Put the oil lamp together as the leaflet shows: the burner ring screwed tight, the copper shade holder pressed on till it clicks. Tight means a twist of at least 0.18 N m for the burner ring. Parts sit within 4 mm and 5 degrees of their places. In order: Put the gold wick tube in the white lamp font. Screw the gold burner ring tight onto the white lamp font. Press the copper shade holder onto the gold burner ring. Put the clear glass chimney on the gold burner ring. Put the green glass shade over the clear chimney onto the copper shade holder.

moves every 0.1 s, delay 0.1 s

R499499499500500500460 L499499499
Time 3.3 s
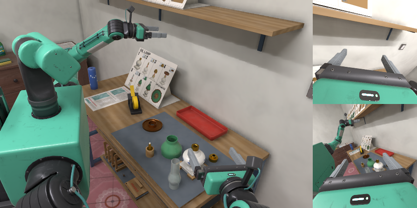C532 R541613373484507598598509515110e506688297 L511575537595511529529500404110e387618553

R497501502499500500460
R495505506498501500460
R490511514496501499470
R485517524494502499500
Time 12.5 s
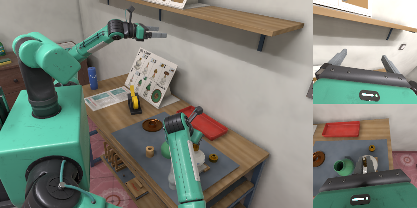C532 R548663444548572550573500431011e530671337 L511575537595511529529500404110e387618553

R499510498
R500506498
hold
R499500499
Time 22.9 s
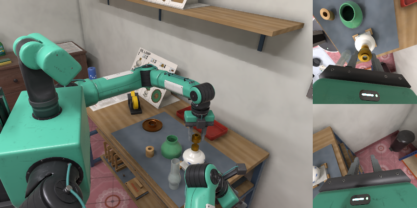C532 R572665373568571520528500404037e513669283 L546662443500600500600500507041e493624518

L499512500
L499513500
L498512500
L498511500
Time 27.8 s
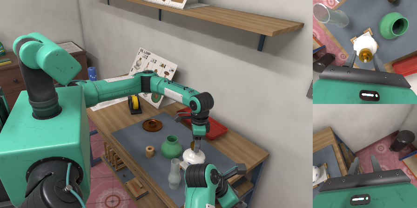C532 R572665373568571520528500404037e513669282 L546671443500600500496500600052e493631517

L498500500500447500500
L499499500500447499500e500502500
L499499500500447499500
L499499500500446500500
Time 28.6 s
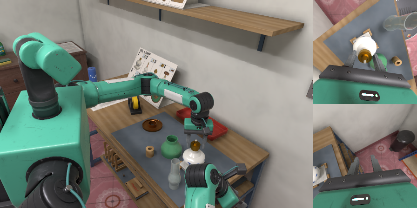C532 R572665373568571520528500404037e513669282 L546671443500600500400500502052e493634517

hold
hold
L499499501499501500485
Le499497502
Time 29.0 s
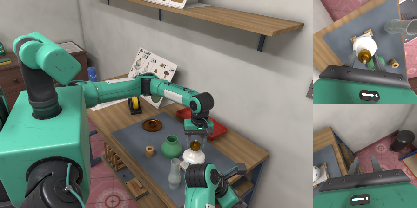C532 R572665373568571520528500404037e513669282 L546671442500600500400500497052e493634517

L499499500500500499500
hold
L499499501500511500500
L499499501500532500500
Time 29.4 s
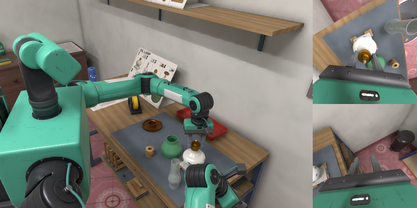C532 R572665373568571520528500404037e513669282 L546671442500600500400500497041e493633517

L499499501500548500500
L499499500500554500500
L500499500500554500500e500495501
L500500500500553500500
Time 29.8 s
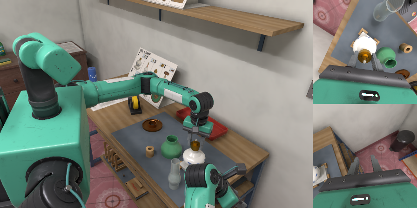C532 R572665373568571520528500404037e513669282 L546671443500600500416500555041e493633517

L500500500499553500500
L500500499499553500500
L500500499499554500500e500495501
L500500499499554499500
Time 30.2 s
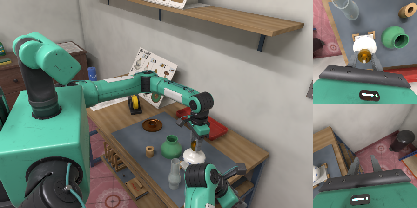C532 R572665373568571520528500404037e513669282 L546671443499600500478500598040e493631517

L500500499499553499500
L500500498499554500500
L499500498499554500500
L499500498499555500500e501496499
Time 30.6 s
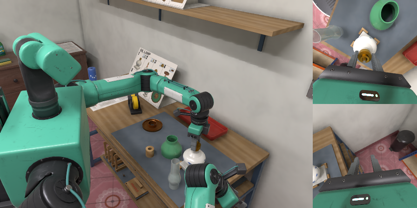C532 R572665373568571520528500404037e513669283 L546671443500600500554500584040e493630518

L499500498499554500500
L498500498499554500500
L498500498499554500500
L498500498500553500500
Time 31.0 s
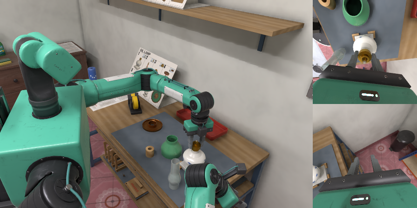C532 R572665373568571520528500404037e513669282 L546671443500600500598500520040e493629518

L499500497500554500500e502497498
L499500497499554500500
L498500497499554500500
L498500498499554500500
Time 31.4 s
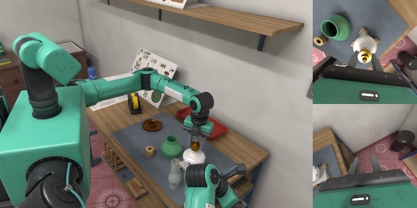C532 R572665373568571520528500404037e513669282 L547671443500600501584501446040e493628518

L498500498499554500500e500499500
L498500498499554500500
L498500498499554500500
L499500498499554501500e501498499
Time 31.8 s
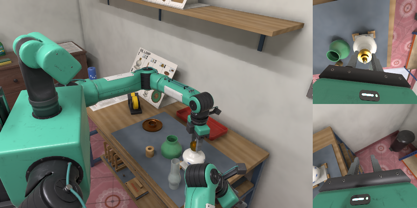C532 R572665373568571520528500404037e513669282 L546671443500600501521501402040e493627518

L499500499499554501500
L498500499499554500500
L498499499499542500500
L498499499499521500500
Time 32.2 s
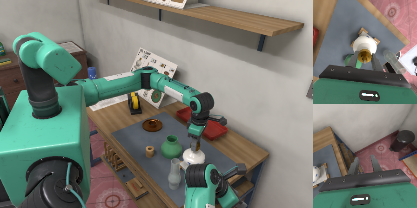C532 R572665373568571520528500404037e513669282 L547671443500600501445501417040e493626518

hold
hold
L498499499499500500514
L498499499500500500512
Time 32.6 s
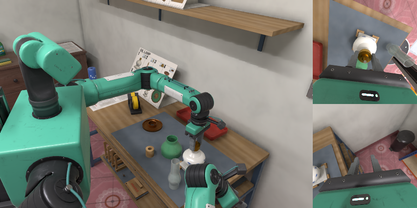C532 R572665373568571520528500404037e513669282 L547671443500600500430500428040e493626518

hold
hold
L499499500499496500500
L499499500499478500500
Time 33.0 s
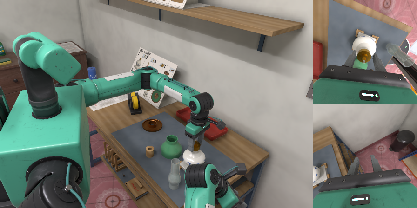C532 R572665372568571520528500404037e513669282 L546671443500600501430501429052e493626518

L499499501500458500500e500500500
L499500501501449500500
L499499500501448500500
L499499500500447500500e500501500
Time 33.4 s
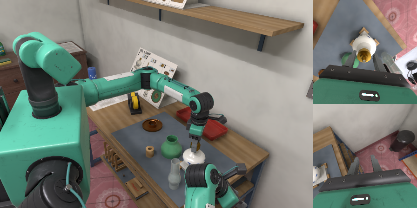C532 R572665373568571520528500404037e513669282 L546671443500600500473500404052e493627518

L499499500500446499500
L498499500500447499500
L498499500500446500500
L499500500500446500500
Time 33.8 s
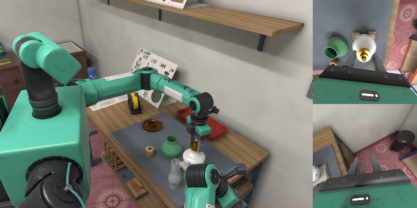C532 R572665373568571520528500404037e513669282 L546671443500600500549500413052e492627518

L499500500501447500500e501500499
L499499500500447500500
L499498500500447500500
L499500501500447500500
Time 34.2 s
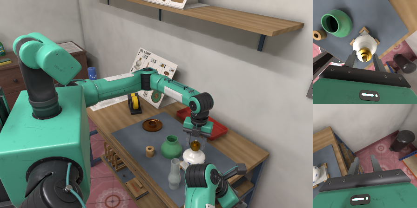C532 R572665373568571520528500404037e513669282 L546671442500600500596500474052e493628518

L499500500500447500500
L499499500500447500500e500501500
L499499500500447500500
L499499501501446500500
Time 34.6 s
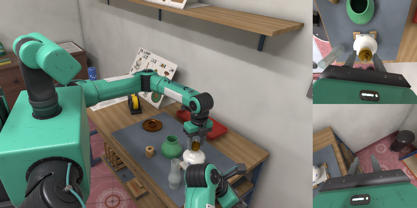C532 R572665373568571520528500404037e513669282 L546671442500600500587500549052e493629518

L498499500500447500500
L499499500500447500500
L499499501500447500500e501502498
L499499500500446500500
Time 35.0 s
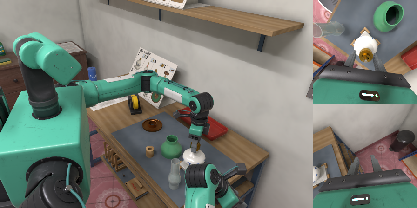C532 R572665373568571520528500404037e513669282 L546671443500600500527500596052e493631518

L498499500500446500500
L498500500500447500500e500503500
L499499501501447500500
L499499501501447500500
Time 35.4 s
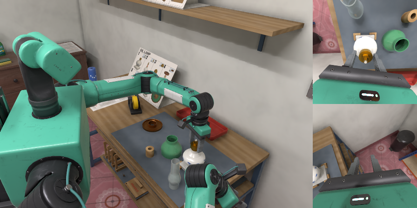C532 R572665373568571520528500404037e513669282 L546671442500600500451500587052e493632517

L499499500500447499500
L499499500500447499500
L499499500500450500500e501502498
L499500500500468500500
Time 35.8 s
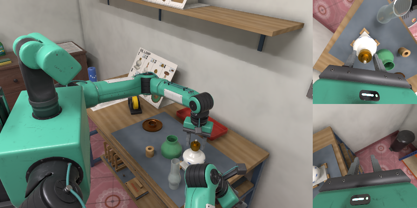C532 R572665373568571520528500404037e513669282 L546671443500600500404500527052e493634517

hold
L499500501500498500500
L499499500
hold
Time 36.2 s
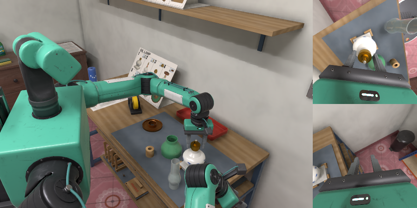C532 R572665373568571520528500404037e513669282 L546671443500600500400500498052e493634517

L498499500500501500485
hold
L499499501
hold
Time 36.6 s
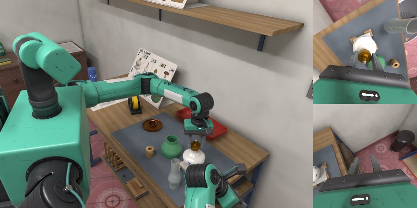C532 R572665373568571520528500404037e513669282 L546671442500600500400500499041e493634517

L499499501500503499500
L499499501500521499495
L499499501500541500500
L499499501500552500500
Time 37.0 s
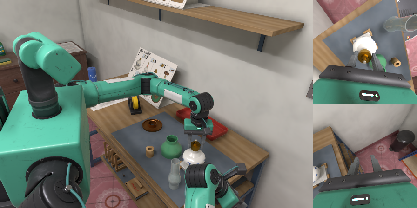C532 R572665372568571520528500404037e513669282 L546671442500600500401500511041e493634517

L500499500500554500500e501494500
L500499500499554500500
L500499500499554500500
L500500500499554499500
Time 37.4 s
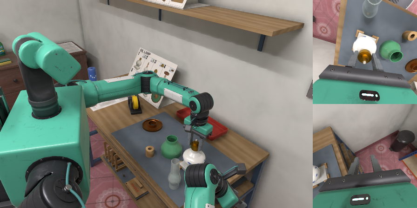C532 R572665373568571520528500404037e513669282 L546671443499600500436499577041e493632517

L501500499499554499500
L501500499499554499500e500495501
L501500499499554500500
L500500499499554500500
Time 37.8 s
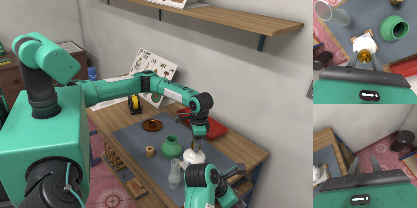C532 R572665373568571520528500404037e513669282 L546671443500600500509500600041e493631518

L500500498499554500500
L500500498499554499500
L500500498499553500500e501497499
L499500498499553500500
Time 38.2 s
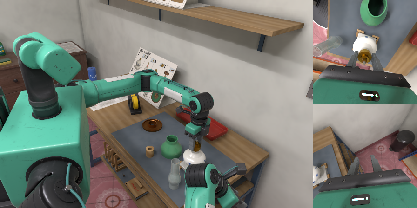C532 R572665373568571520528500404037e513669283 L546671443500600500577500564041e493630518

L499500498499554500500
L499500498499554499500e501497499
L499500498499554500500
L498500497500554500500
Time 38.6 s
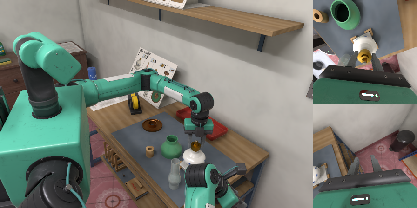C532 R572665373568571520528500404037e513669282 L547671443500600500600500491041e492628518

L498500497500554500500
L498500498499554500500
L498500498499553500500e501498499
L498500498499554500500
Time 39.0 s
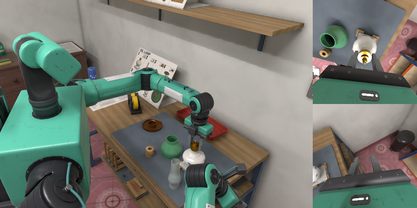C532 R572665373568571520528500404037e513669282 L547671443500600501564500423041e493628518

L498500498499555500500
L498500499499554501500
L498499499499554500500e501497499
L497499499499554500500
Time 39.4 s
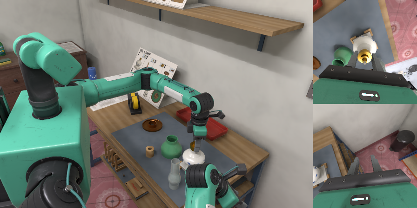C532 R572665372568571520528500404037e513669282 L547672443500600500491500400041e493627518

L497499499499550500500
L498499500500532501500
L498499500500512501500
hold
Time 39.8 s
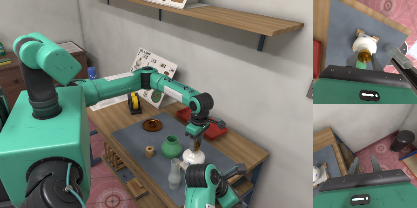C532 R572665372568571520528500404037e513669282 L547672443500600500432500427041e493626518

hold
L498499500500500500514
L498499500500500500511
L498499500
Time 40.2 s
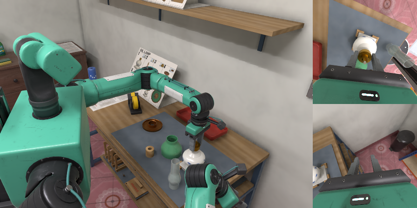C532 R572665373568571520528500404037e513669282 L547672443500600500431500428052e493626518

hold
L499499500500489500500
L499499500500468500500
L499499500500452500500e500500500
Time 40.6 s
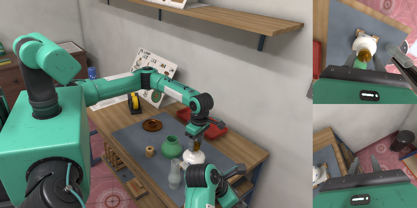C532 R572665373568571520528500404037e513669282 L546672443500600500435500424052e493627518

L499499500500447499500
L499499500500447499500
L499500500500447500500
L499499500500447500500e501500499
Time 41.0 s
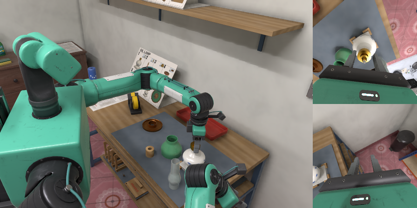C532 R572665373568571520528500404037e513669282 L546672443500600500503500400052e492627518

L499499500501447500500
L498499500501447500500
L499499500500446500500
L499499500500447500500
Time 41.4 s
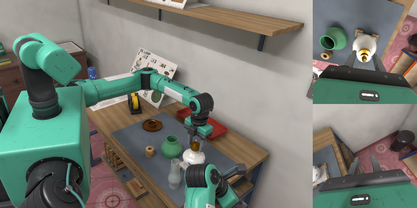C532 R572665373568571520528500404037e513669282 L546672442500600500573500432052e493628518

L499500501500447500500e500500500
L498500500500447500500
L498499500500446500500
L499499500500447500500
